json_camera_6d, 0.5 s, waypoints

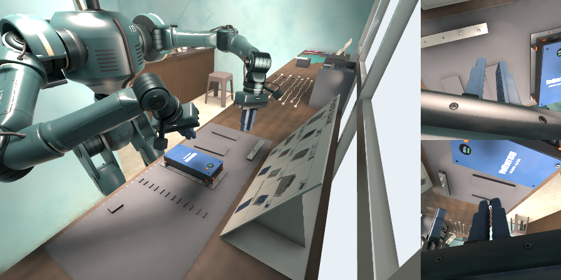R -59 -16 594, 30 39 87, -95 18 24, 5. L 124 -44 694, -10 90 42, -81 17 -56, 17. Base. Camera 462, 2 -84 -54
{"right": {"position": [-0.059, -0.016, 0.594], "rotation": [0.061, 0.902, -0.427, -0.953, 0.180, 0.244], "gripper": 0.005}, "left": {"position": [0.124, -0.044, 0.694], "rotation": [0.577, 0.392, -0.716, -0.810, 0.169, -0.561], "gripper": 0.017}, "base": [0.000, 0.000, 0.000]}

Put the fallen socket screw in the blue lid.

{"right": {"position": [-0.048, -0.001, 0.591], "rotation": [0.781, 0.408, -0.472, -0.575, 0.764, -0.291], "gripper": 0.000}, "left": {"position": [0.169, 0.010, 0.742], "rotation": [0.821, 0.324, -0.470, -0.570, 0.441, -0.693], "gripper": 0.017}, "base": [0.000, 0.000, 0.000]}
